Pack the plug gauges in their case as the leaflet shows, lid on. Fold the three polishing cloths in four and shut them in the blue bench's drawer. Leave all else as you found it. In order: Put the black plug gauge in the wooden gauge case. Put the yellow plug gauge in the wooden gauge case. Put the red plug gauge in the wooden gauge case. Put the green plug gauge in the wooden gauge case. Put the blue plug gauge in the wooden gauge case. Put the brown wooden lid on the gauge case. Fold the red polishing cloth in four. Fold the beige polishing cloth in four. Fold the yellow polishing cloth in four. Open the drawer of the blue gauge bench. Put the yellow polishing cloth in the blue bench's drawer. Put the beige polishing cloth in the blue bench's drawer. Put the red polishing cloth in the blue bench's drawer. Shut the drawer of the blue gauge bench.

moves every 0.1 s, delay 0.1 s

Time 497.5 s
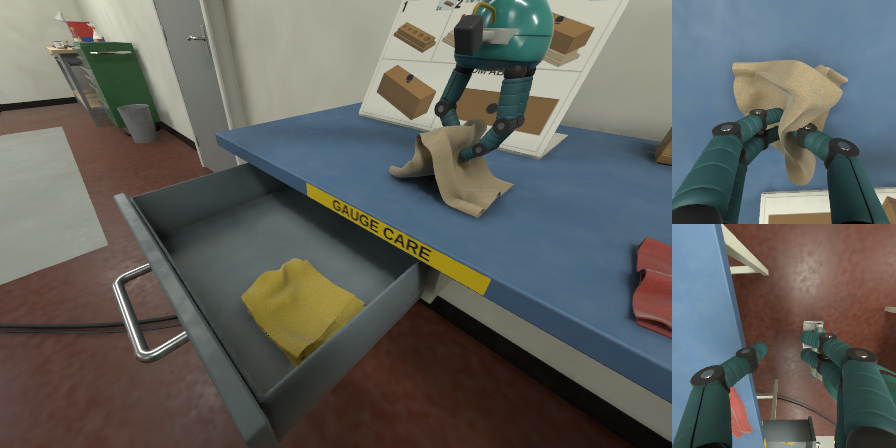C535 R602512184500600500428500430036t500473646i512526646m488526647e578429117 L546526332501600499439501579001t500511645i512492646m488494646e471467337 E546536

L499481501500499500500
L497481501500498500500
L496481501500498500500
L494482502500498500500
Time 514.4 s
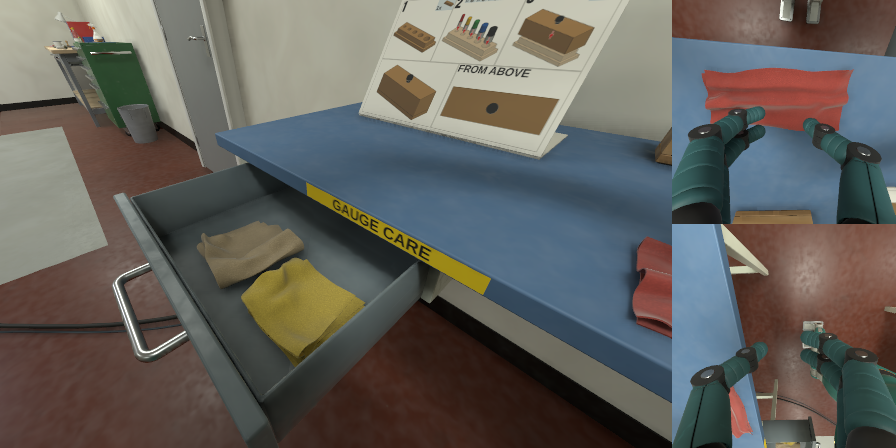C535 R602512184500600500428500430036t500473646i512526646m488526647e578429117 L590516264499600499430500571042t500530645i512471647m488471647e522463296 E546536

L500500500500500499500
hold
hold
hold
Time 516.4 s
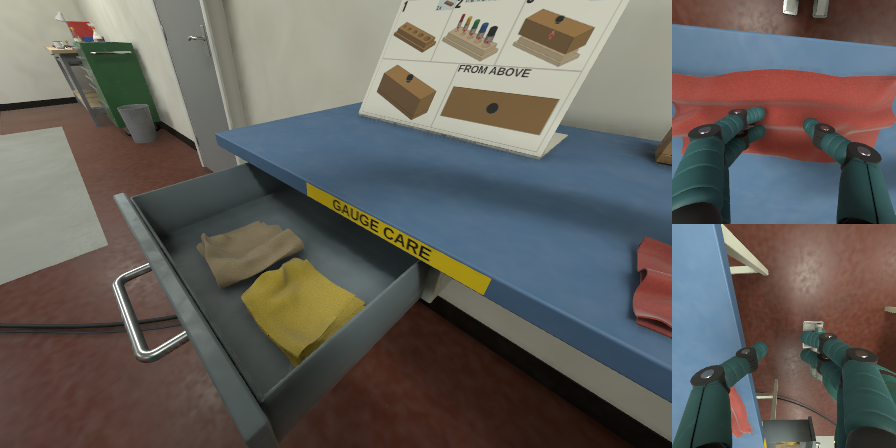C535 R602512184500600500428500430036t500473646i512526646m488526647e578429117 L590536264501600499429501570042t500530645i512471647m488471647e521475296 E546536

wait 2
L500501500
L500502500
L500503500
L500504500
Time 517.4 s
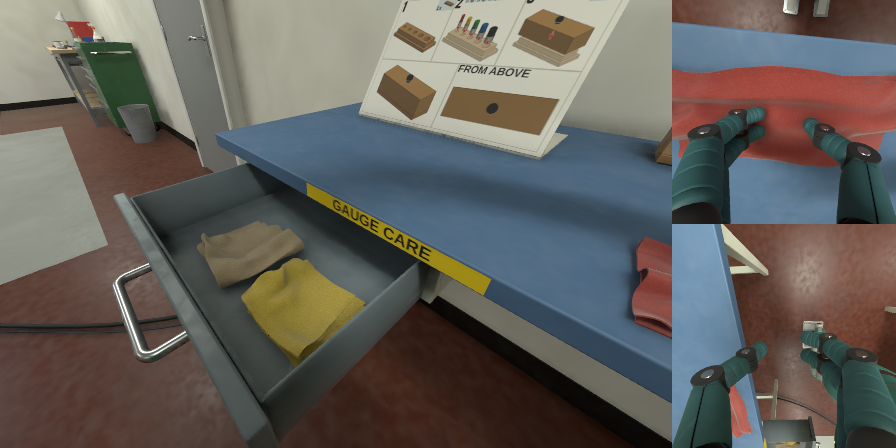C535 R602512184500600500428500430036t500473646i512526646m488526647e578429117 L590537264502600499429502570041t500530645i512472646m488472646e521476296 E546536

hold
Lt500495500i500504500m500505500
hold
Lt500495500
Lt500495500i500504500m500504500
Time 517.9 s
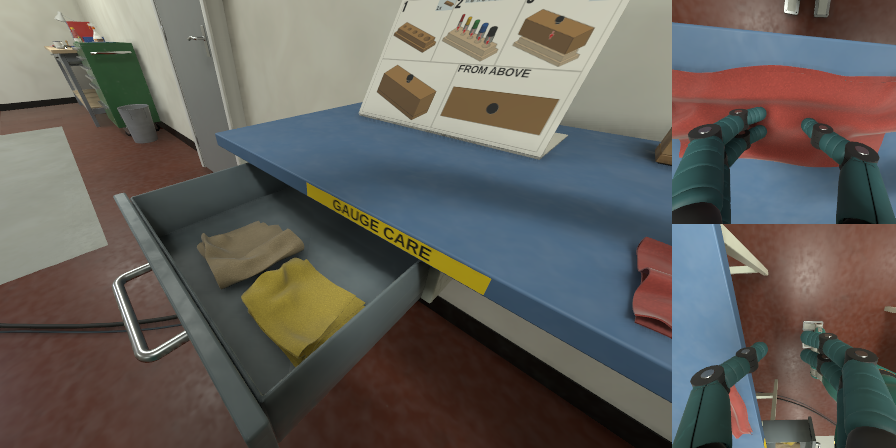C535 R602512184500600500428500430036t500473646i512526646m488526647e578429117 L590537264502600499429502570035t500526645i512474646m488475646e521476296 E546536

Lt500495500i500504501m500504500
L500504500t500495500m500504500
Lt500495500i500503501m500504500
L499503501t500495500i500504500m500504500
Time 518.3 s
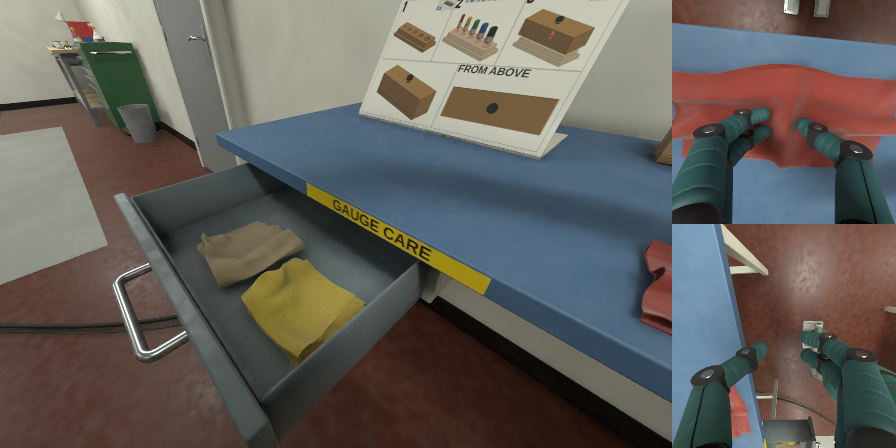C535 R602512184500600500428500430036t500473646i512526646m488526647e578429117 L590537264502600499429502570026t500521645i512478646m488479646e521476296 E546536

Lt500495500m500504500
Lt500495500i500504500m500504500
Lt500495500i500503501m500504501
Lt500495500i500503501m500504500
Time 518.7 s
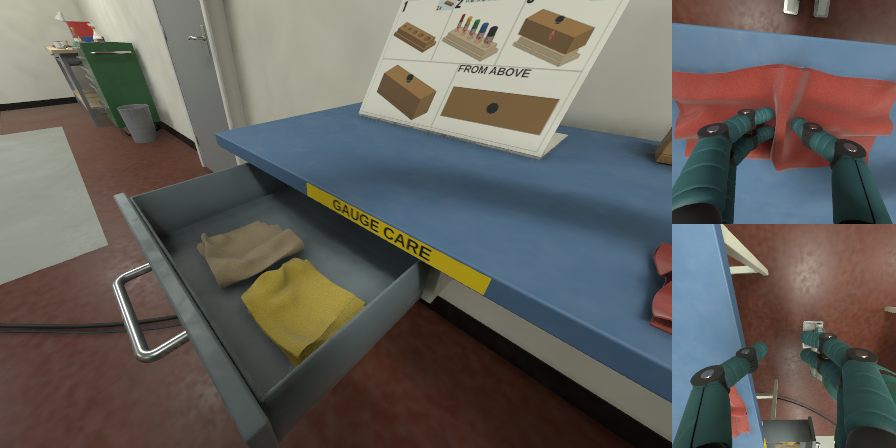C535 R602512184500600500428500430036t500473646i512526646m488526647e578429117 L590537264501600499429502570016t500515645i512482646m488483646e521476296 E546536

L500504500t500495500i500503501m500504500
Lt500495500i500504500m500505500
Lt500495500i500504500
L499503500t500499500i500504500m500505500
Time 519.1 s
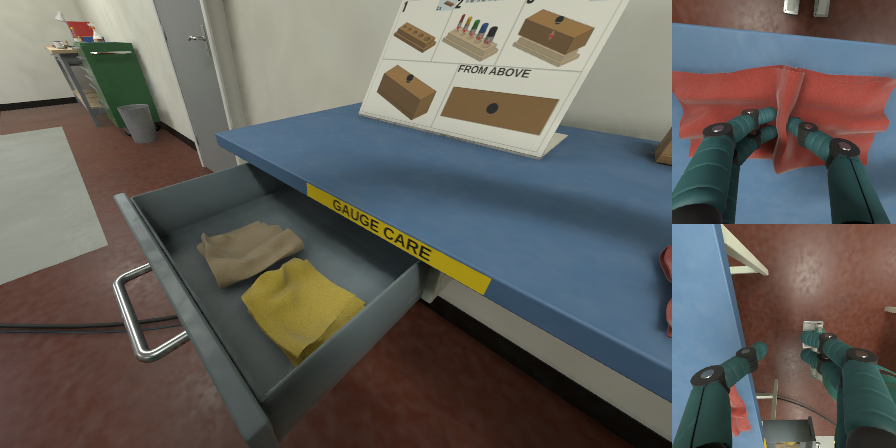C535 R602512184500600500428500430036t500473646i512526646m488526647e578429117 L590537264502600499429502570009t500511646i512485646m488486647e521476296 E546536

Li500505500m500506499
Lt500500499m500506500
Li500505500m500506500
Li500501500m500506500
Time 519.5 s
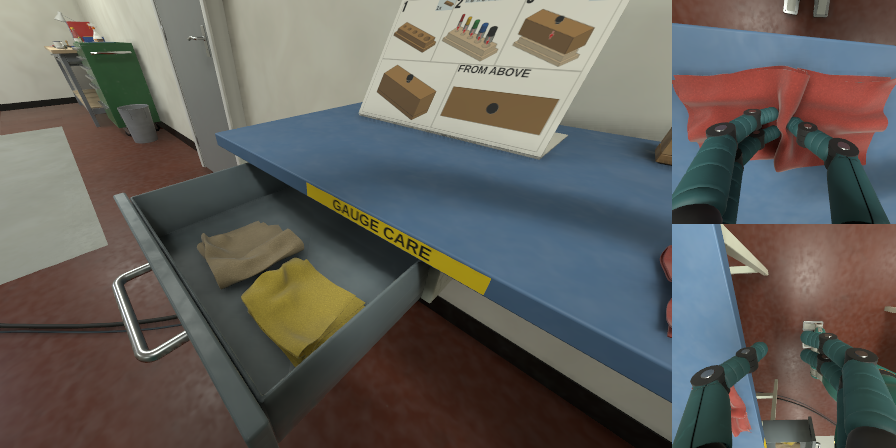C535 R602512184500600500428500430036t500473646i512526646m488526647e578429117 L590537264501600499429502570007t500513646i512487647m488490647e521475296 E546536

Lm500507499
Lm500507499
Li500501500m500505499
Lt500490496i500507498m500507497
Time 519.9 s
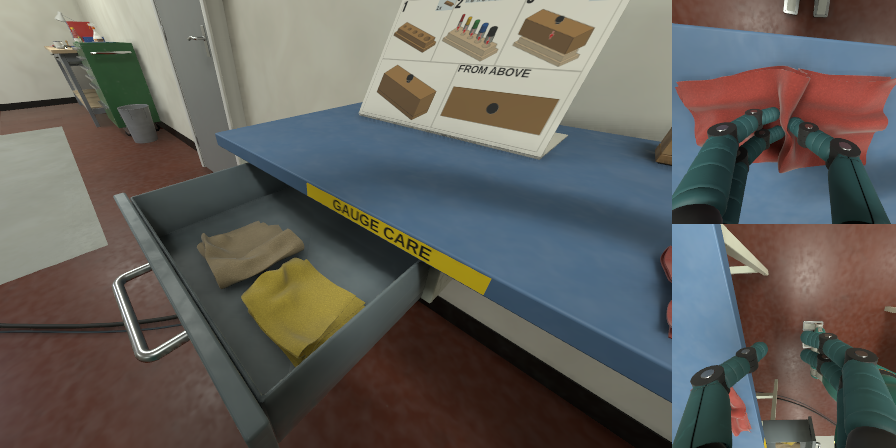C535 R602512184500600500428500430036t500473646i512526646m488526647e578429117 L590537264501600499429502570004t500513646i512488646m488495647e521476296 E546536

Lt500482492i500513495m500512493
Lt500478489i500516493m500516491
L500503501
L500504500
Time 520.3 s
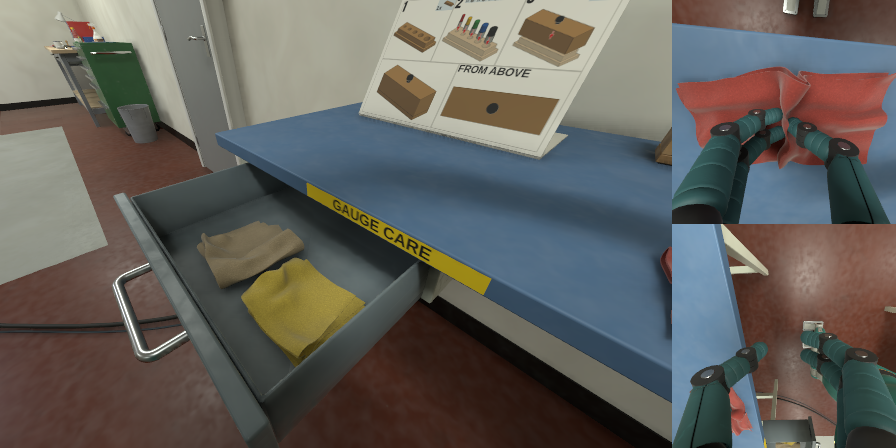C535 R602512184500600500428500430036t500473646i512526646m488526647e578429117 L590537264501600499429501570000t500510645i512492645m488495647e521476296 E546536

L500504500
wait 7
L500503500
hold
L500504500
hold
hold
hold
hold
hold
L500503500
hold
L500504500
hold
hold
hold
L500498500
L500494500
L500488500
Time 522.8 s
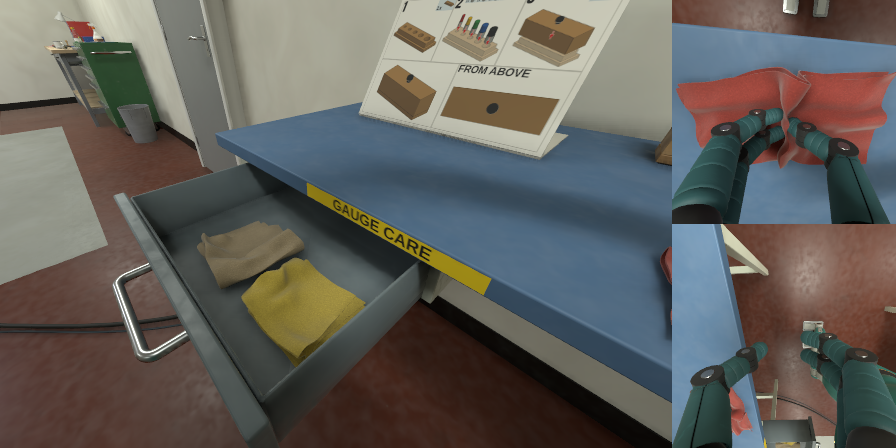C535 R602512184500600500428500430036t500473646i512526646m488526647e578429117 L590537264501600499429501570000t500510645i512492645m488495647e521475296 E546536

L500482500
L500478500
L500477500
L500476501499500501500
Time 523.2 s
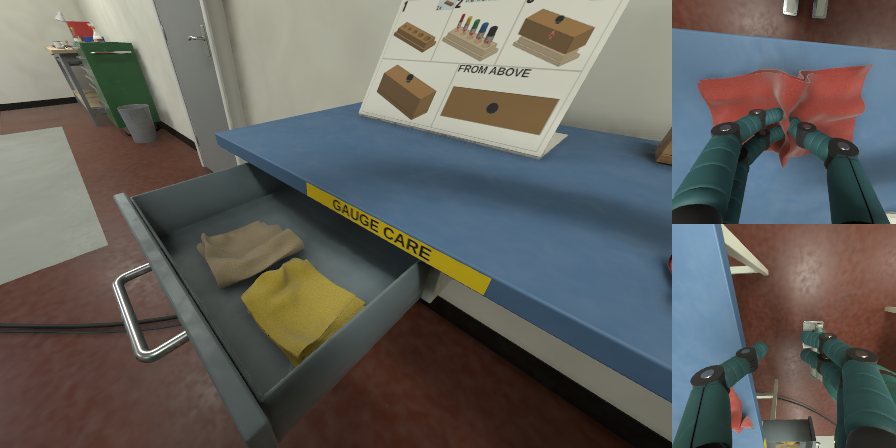C535 R602512184500600500428500430036t500473646i512526646m488526647e578429117 L590529264501600499429501571000t500510645i512492645m488495647e521470297 E546536

L500476500
L500476501
L499476501
L497476502
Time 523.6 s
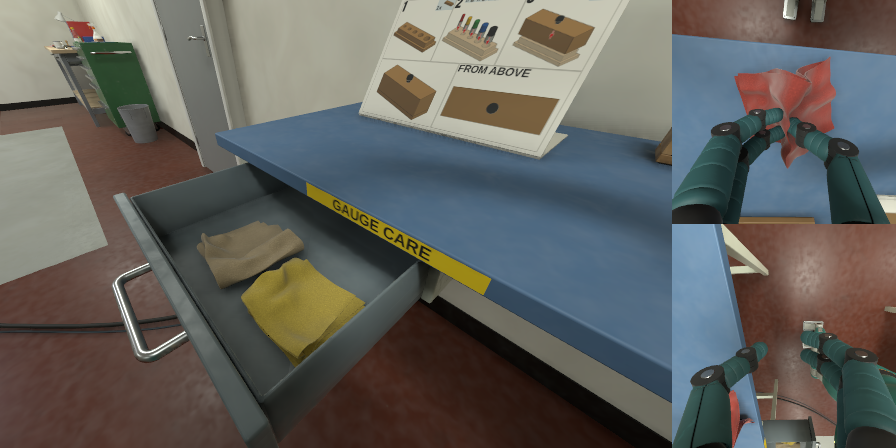C535 R602512184500600500428500430036t500473646i512526646m488526647e578429117 L590518265501600498429502571000t500510645i512492645m488495647e522465297 E546536

L496476504
L496478504
L496481504
L497486503500499500500e498489504
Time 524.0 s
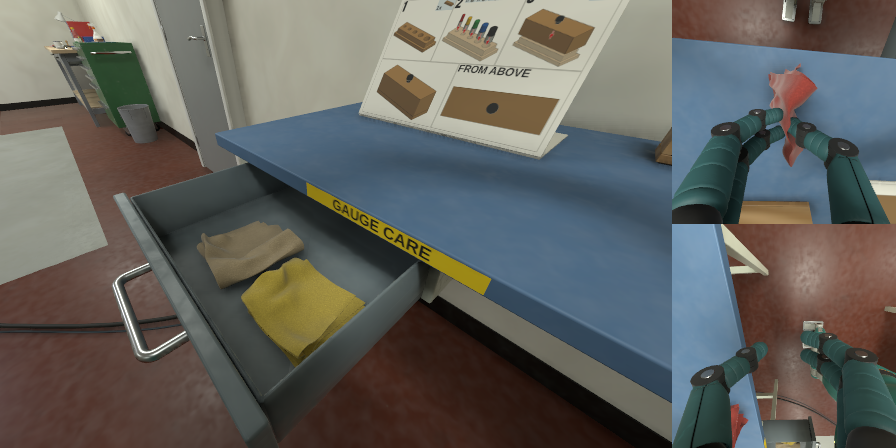C535 R602512184500600500428500430036t500473646i512526646m488526647e578429117 L588508266501600498430502571000t500510645i512492645m488495647e521460299 E546536

L498490503
L498495501
hold
L500500500
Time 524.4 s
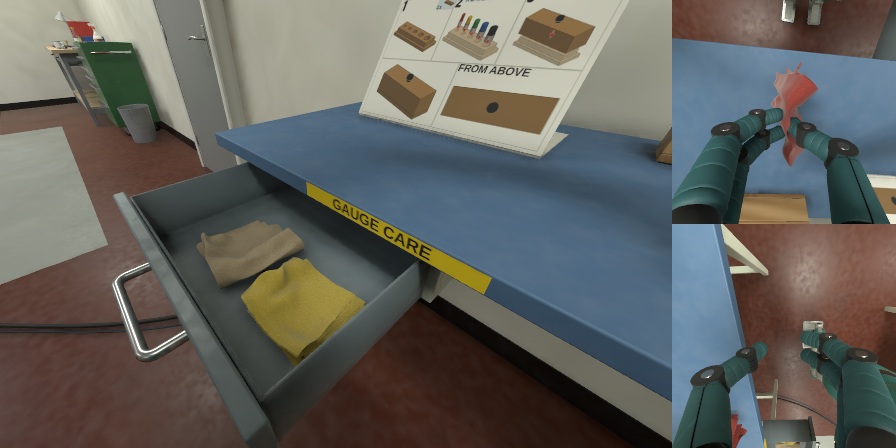C535 R602512184500600500428500430036t500473646i512526646m488526647e578428117 L587504267501600498429502570000t500510645i512492645m488495647e520458300 E546536

hold
hold
L495500505
L489499512
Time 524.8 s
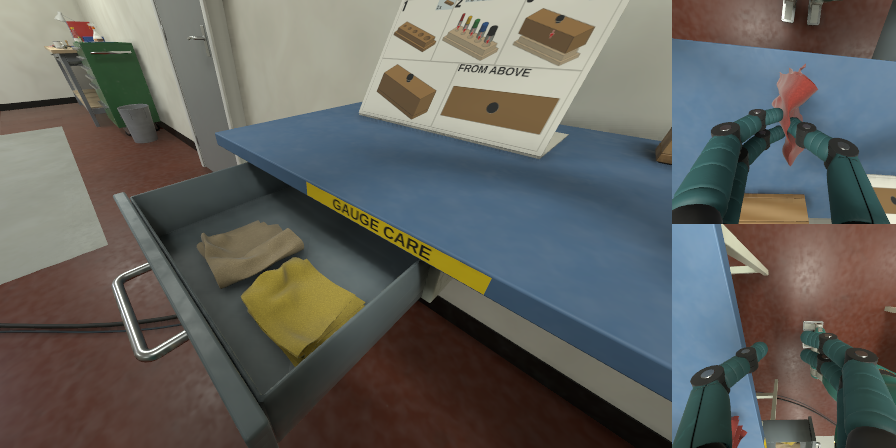C535 R602512184500600500428500430036t500473646i512526646m488526647e578428117 L587504267501600498429502570000t500510645i512492645m488495647e519458301 E546536

L483499519
L478498523
L474498527500501501500
L471498530e472494530
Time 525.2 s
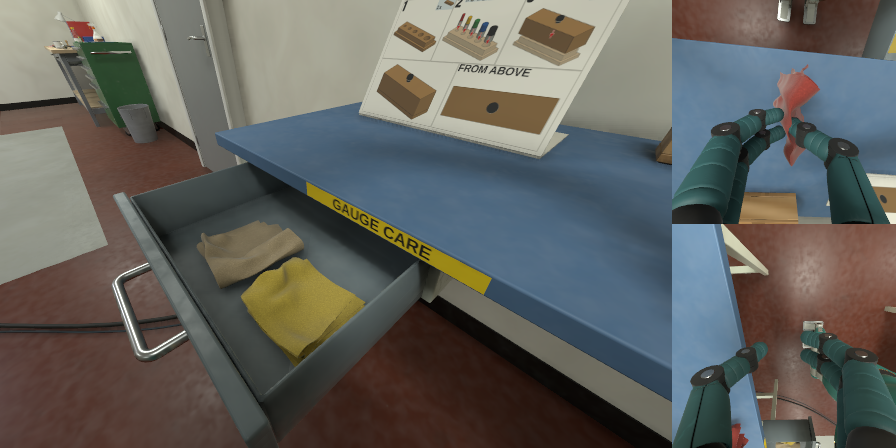C535 R602512184500600500428500430036t500473646i512526646m488526647e578428117 L579503276501600499429502570000t500510645i512492645m488495647e512459312 E546536

L470498531e469489530
L469498530e468493528
L469500529500501501500e468500525
L469498529e467500523
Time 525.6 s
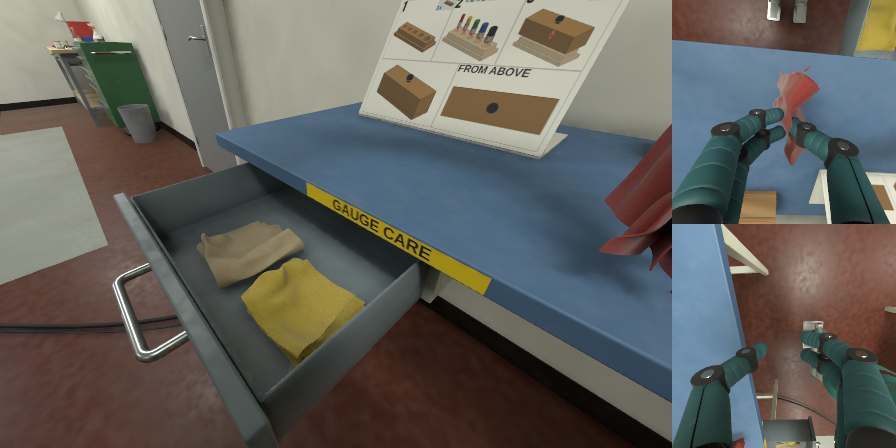C535 R602512184500600500428500430036t500473646i512526646m488526647e578429117 L566502289501600499430501571000t500510645i512492645m488495647e498457324 E546536

L469499529
L468500529
L468500529
L468501528
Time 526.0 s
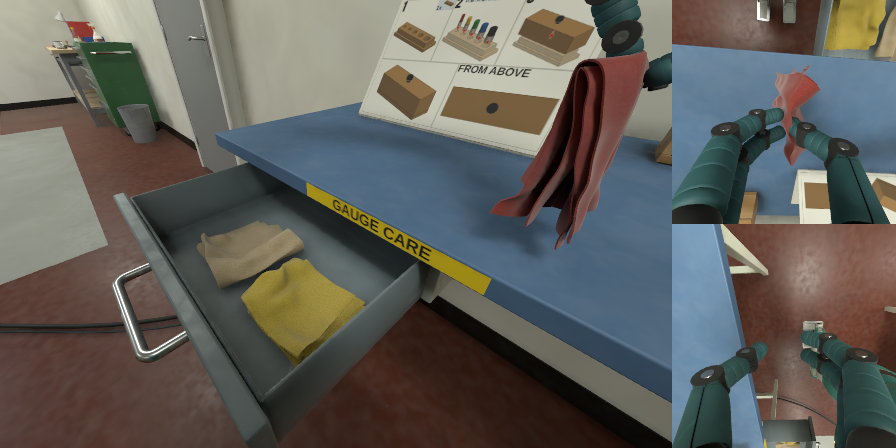C535 R602512184500600500428500430036t500473646i512526646m488526647e578429117 L552502302501600500430501572000t500510645i512492645m488495647e482457333 E546536

L468501528499500501500
L468501528
L467501528
L467501527
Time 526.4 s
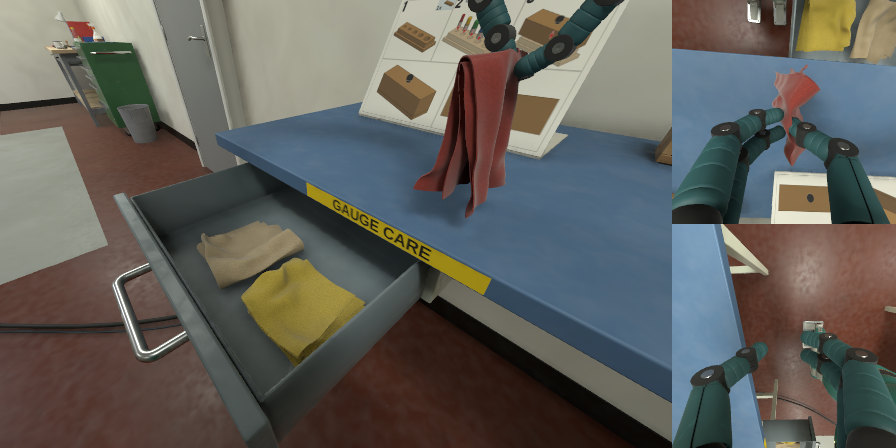C535 R602512184500600500428500430036t500473646i512526646m488526647e578429117 L538502314501600499430502572000t500510645i512492645m488495647e465458338 E546536

L467502527500500501500
L467502526
L469503524e465493500
L473502522e469494499
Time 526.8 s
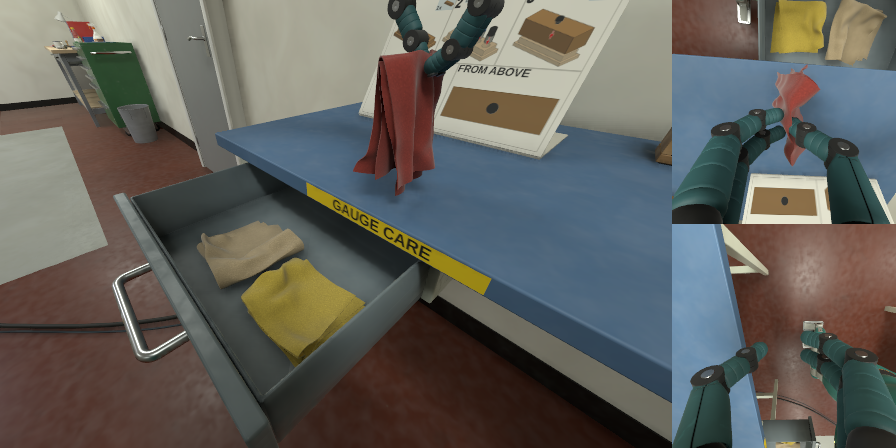C535 R602512184500600500428500430036t500473646i512526646m488526647e578429117 L524503326501600499430501572000t500510645i512492645m488495647e449456339 E546536

L479502517e476496498
L485502511499500501500e484499499
L492500506
hold
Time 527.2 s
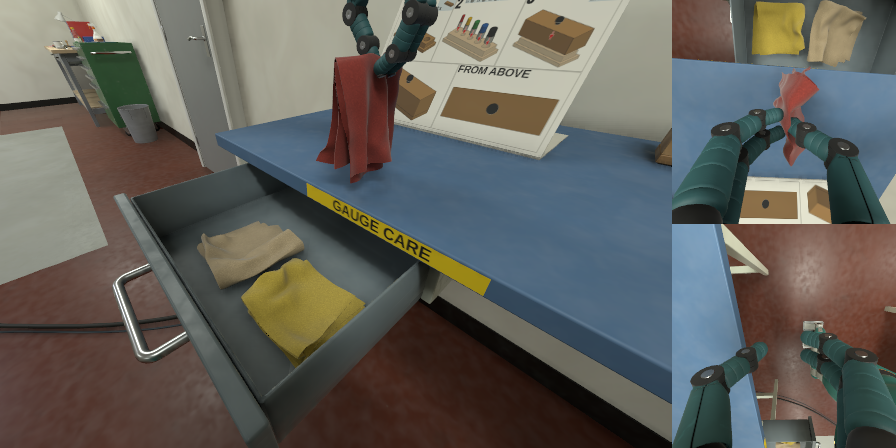C535 R602512184500600500428500430036t500473646i512526646m488526647e578429117 L515504333501600499430501572000t500510645i512492645m488495647e441456339 E546536

hold
hold
hold
hold
